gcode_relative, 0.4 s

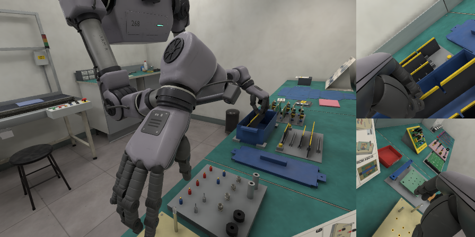R 466 -369 213, 0 0 -100, 11 -99 0, 96, tips 15 -12 123, 26 105 124, 5 106 125, -16 106 122, -40 102 103. L 411 366 112, 10 -4 -99, -99 5 -10, 0, tips 15 -41 123, 21 -52 126, 5 -52 125, -12 -43 55, -28 -40 51. Base. Camera 621 -521 427, -59 72 -36, 79 62 -6

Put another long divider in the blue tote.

T2 G91 G1 X0.2 Y0.0 Z-24.8
